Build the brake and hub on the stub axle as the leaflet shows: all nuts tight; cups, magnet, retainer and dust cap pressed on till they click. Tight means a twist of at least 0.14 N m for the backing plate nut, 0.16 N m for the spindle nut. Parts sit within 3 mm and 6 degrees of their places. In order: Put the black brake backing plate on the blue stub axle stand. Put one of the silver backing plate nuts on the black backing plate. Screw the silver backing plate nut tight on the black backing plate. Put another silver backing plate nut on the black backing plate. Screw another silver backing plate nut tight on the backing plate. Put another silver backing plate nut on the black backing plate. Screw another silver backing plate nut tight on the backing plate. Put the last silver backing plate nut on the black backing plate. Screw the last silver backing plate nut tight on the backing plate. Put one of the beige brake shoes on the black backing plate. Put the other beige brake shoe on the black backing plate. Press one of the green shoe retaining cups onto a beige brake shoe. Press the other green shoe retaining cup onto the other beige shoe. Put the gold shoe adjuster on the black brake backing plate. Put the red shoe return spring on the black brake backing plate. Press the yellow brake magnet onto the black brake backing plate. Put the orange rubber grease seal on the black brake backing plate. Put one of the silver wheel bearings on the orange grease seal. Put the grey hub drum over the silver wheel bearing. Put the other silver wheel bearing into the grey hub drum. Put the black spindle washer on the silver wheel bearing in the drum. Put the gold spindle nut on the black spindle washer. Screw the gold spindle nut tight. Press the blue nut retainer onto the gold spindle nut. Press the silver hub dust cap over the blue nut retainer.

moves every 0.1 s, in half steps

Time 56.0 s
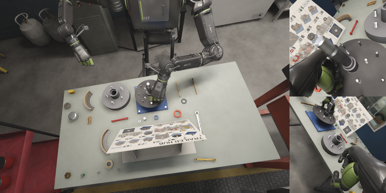C565 R391681398500600500557500418014t517526606i517568608m506544574r490540566l479539560e368624490 L491705344497600502538499593006t518469605i521439607m506457570r490460564l478460557e574672392

L502496504496430500500t500499500i497500500
Lt500492498i498506498m500500501r500499500l500500501
L502500500500526498500t499498501i498501501m500500501r500500501l500500501
L502500498502574498500t500496499i500503499m499500500r499500500l500500499
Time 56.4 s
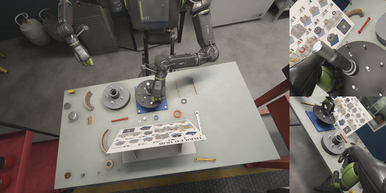C565 R391681398500600500557500418014t517526606i517568608m506544574r490540566l479539560e368624490 L491705345498600501533500594003t517466606i518441607m507457573r490460566l479461559e570674393

L504498498500598500500t501491496i501508496m500500497r500500497l500500498
L502496498500602500500t502488493i502510494r500500497l501500497
L500496498500600500500t501489494i502510495m500500497r500500497e524452478
L498494500500598502500t500491496i501508496m500500498r500500498l501500498
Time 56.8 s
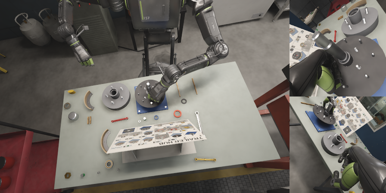C565 R391681398500600500557500418014t517526606i517568608m506544574r490540566l479539560e368624490 L491705344500600503588499547001t519465605i518442606m506457570r490460562l479461556e579666390

L498494500500570502500t500496498i501504498m500500499r500500499l500500499
Lt499500500i500499500m500500501r500500501l499500501
L500496500500482502500t500502500i500497500
L502496500500438502500t500502500l500500501e506530520
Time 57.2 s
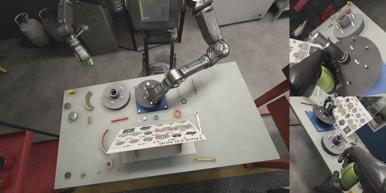C565 R391681398500600500557500418014t517526606i517568608m506544574r490540566l479539560e368624490 L491704344499600503592500539004t519467606i519440607m506457570r490460563l478461557e578663388

L504498502500410500500
L504498502498400502500
L502498502498398502500
L503498506498398502500
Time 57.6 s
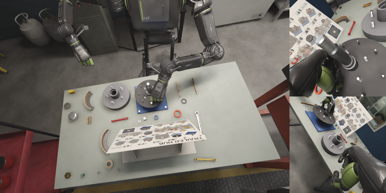C565 R391681398500600500557500418014t517526606i517568608m506544574r490540566l479539560e368624490 L491705344497600502543500590006t518468606i518439607m506457571r490460563l478461557e575671392

L502496504498420500500t500498499i500501500m500500503r500500503l500500503
L500496502498458500500t500492497i501506498m500500501r500499501l501500501
L502500502500508500500t501485493i502512494m500500498r500499498l501499498
L502500500500560498500t502482491i503514492r500500497
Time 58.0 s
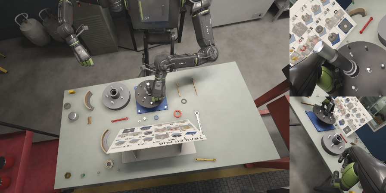C565 R391681398500600500557500418014t517526606i517568608m506544574r490540566l479539560e368624490 L491704345497600501528500596002t518466605i519441606m506457570r490459563l479460557e569675393

L502498498500592498500t502487494i502510495m500500497r500500497
L500498498500604498500t501488494m500500497r500500497l500500498
L500500498500602500500i502509496m500500497l500500498
L498498500500598502500t501490495i500508496m500500497r500500497l500500498e510456477
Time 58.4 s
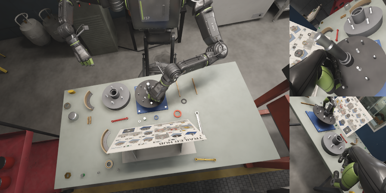C565 R391681398500600500557500418014t517526606i517568608m506544574r490540566l479539560e368624490 L491704344499600503585499552002t518465606i520442606m506457567r490460560l479460554e578667390

L498498500500582502500t501494497i500504498m500500499r500500499
L498498500500542502500t500499500i501501500m500500501r500500501l500500501
L500498500t499502500i501498500m500500502
Lt499503501i500496500
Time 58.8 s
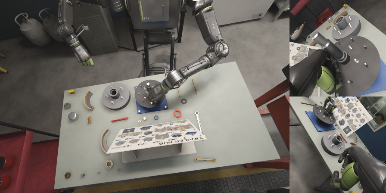C565 R391681398500600500557500418014t517526606i517568608m506544574r490540566l479539560e368624490 L491704344499600503596500528004t518467606i520441607m506457567r491460560l479460555e578663388

hold
Lt500501500
hold
L502498502500486500500
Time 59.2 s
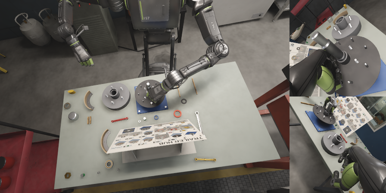C565 R391681398500600500557500418014t517526606i517568608m506544574r490540566l479539560e368624490 L490704344499600503596500529007t518469607i520438606m506457568r491460560l478460555e578663388

L502500502500450500500t500500499e504528518
L504500504498418500500
L504498504498402500500
L504496502498398502500
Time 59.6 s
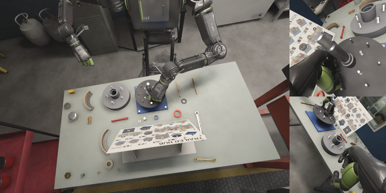C565 R391681398500600500557500418014t517526606i517568608m506544574r490540566l479539560e368624490 L491704344498600502563500578006t517468605i520438606m506457568r491460560l479460555e578669391

L502498504498398502500
L503500506498410500500i498499501m500500507r500500506l500501505
L502498504498446500500t501493498i499506498m500500505r500500504l500501504
L502498502500492500500t502484493i502514493m500500501r499499501l500500501
